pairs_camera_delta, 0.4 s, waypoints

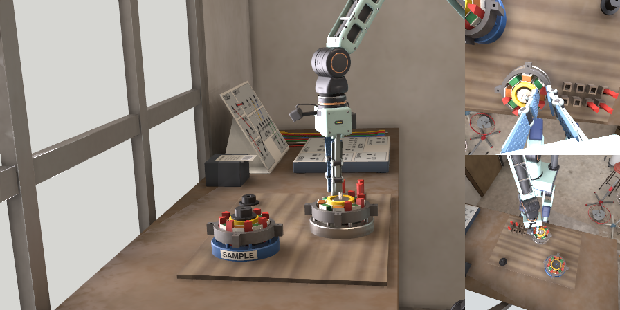R 235 68 1556, 6 98 20, -14 -19 97, 20. Base. Camera 495, -6 -98 -20

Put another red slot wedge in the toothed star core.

position x=+8 y=-16 z=+13 rotation rx=+0.2 ry=+2.5 rz=+0.5 | base forward=+0 left=+0 turn_left=+0.0
